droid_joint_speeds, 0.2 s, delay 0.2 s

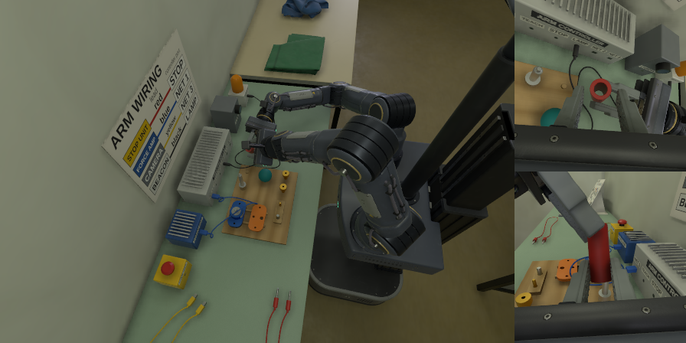R joints 61 103 91 96 133 -52 -76, 512 -63 157, 15 98 -9, 98 -14 13, 24. L joints -36 32 -8 115 65 -8 148, 499 -35 198, 60 -38 -70, 3 -87 49, 39. Torso joints 505. Base. Camera 288 509 982, 19 -49 -85, -97 -22 -8

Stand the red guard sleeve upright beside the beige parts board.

[0.00, 0.00, 0.00, 0.00, 0.00, 0.00, 0.00, 1.00, 0.01, 0.02, 0.01, -0.01, -0.01, 0.00, 0.01, 0.65, 0.000, 0.000, 0.000, 0.00]
